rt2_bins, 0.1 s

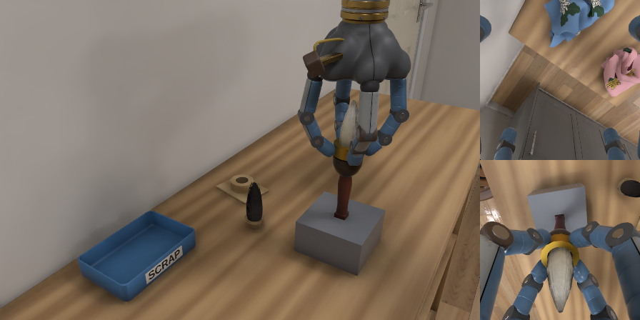R 567 -187 188, 0 0 -100, 70 -72 0, 39, tips 0 -29 179, 29 0 178, 0 29 178, -29 1 178. L 675 516 296, 0 0 -100, 0 -100 0, 195, tips 0 110 179, 110 0 179, 0 -110 179, -110 0 179. Camera 297 336 461, 61 -64 -46, -73 -68 -2

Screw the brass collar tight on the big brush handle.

0 128 128 128 127 128 90 224 128 128 128 128 128 128 128 128 128 128 128 128 128 128 128 128 128 128 0 128 128 128 128 128 128 128 128 128 128 128 128
